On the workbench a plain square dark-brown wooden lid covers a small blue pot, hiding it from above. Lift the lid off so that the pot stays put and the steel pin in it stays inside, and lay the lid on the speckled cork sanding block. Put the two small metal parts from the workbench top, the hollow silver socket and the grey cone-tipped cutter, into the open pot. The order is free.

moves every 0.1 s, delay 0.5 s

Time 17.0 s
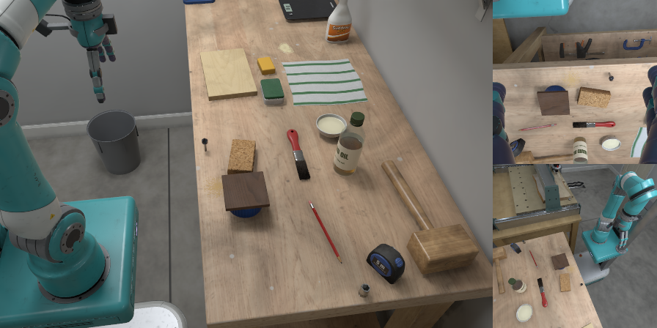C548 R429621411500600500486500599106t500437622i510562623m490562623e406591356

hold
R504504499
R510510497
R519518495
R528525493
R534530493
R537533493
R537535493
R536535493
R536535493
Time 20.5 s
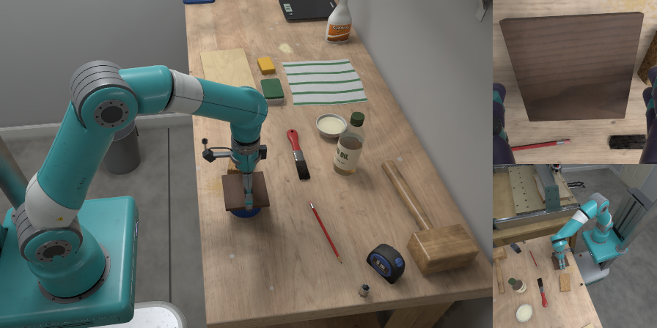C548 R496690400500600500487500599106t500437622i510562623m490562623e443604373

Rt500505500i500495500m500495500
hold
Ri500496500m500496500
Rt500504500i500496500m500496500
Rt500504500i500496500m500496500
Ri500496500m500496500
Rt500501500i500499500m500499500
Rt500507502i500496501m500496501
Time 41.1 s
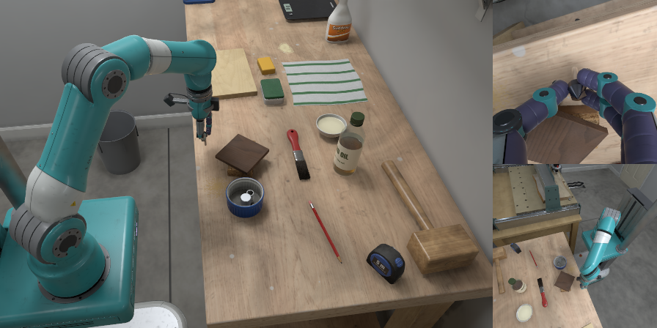C548 R470686442501600500510500599007t500488622i510508623m490511623e433607392

R525500454499503500500
R524500456
R521501458499502500500
R517503465
R514505472499501499500
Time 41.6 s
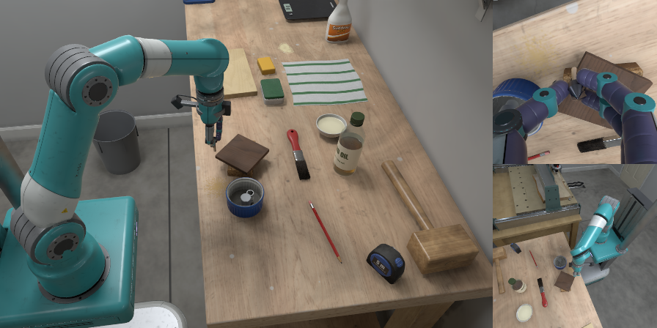C548 R479679422500600501515499599006t500488622i510508623m490510623e433601379

R509508482
R504510489500501500500
R501507495
hold
hold
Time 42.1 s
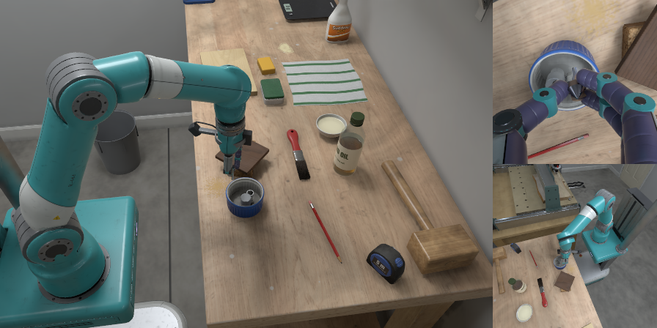C548 R490679402500600500518500598006t500488622i510508623m490510623e436600371

hold
R500506500
R500513500
R501518500
R501519500
R500515500
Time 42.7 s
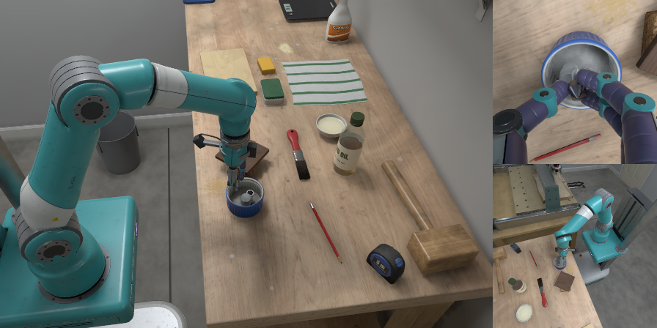C548 R491682399500600500519500598006t500488622i510508623m490510623e437600371

R499511499
R500509499
R501508499
hold
hold
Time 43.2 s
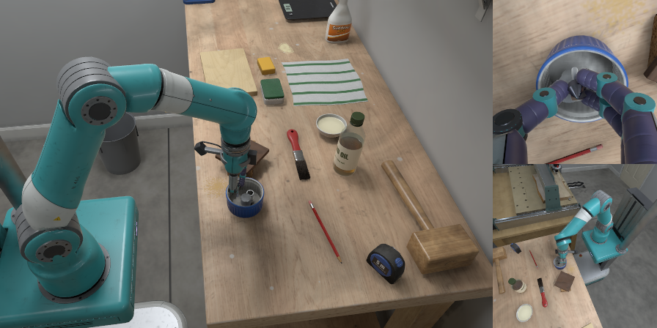C548 R491690399500600500519500598006t500488622i510508623m490510623e440602372

hold
R500500500t500504498i500497499m500497499
R499500500t500501500i500499500m500499500
R499499500t500498500i500502500m500501500
R499497500t500497500i500503500m500503500
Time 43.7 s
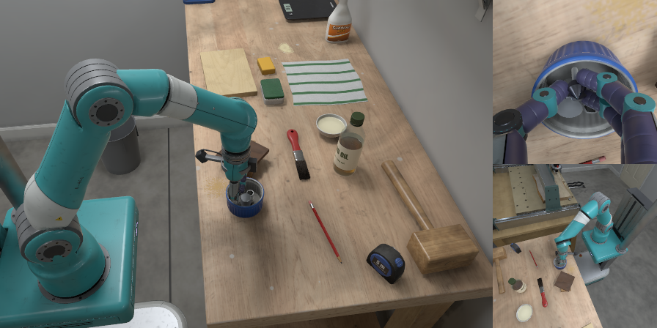C548 R491693399500600500519500598006t500488622i510508623m490510623e441603373

R500491500t500497500i500504500m500504500
R500483500i500503500
R499473500i500505500
R497464499
R490458496t500499500
R484458492
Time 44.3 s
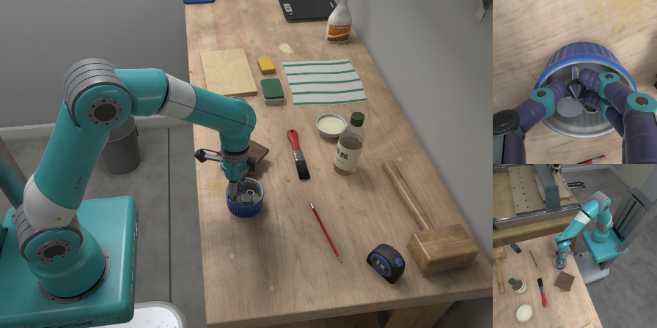C548 R491692399500600500518500598012t500485622i510511623m490513623e440602372

R483466491
R487477492
R493488495
hold
hold
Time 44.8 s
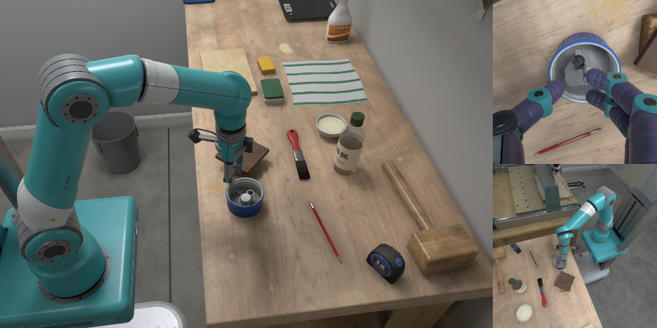C548 R487673397501600501518499598017t500484622i510515623m490515623e431597368

hold
hold
hold
hold
hold
